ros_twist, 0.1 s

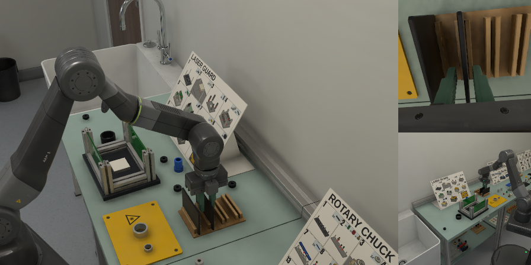R 532 -288 950, 0 0 -100, 93 -38 0, 22. Base. Camera -224 -1004 1923, 59 58 -57, 69 -72 -1

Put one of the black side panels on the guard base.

twist: {linear: {x: 0.011, y: 0.004, z: -0.008}, angular: {x: 0.00, y: 0.00, z: 0.00}}
gripper: {position: 0.022}
cmd_vel: {linear: {x: 0.000, y: 0.000}, angular: {z: 0.00}}
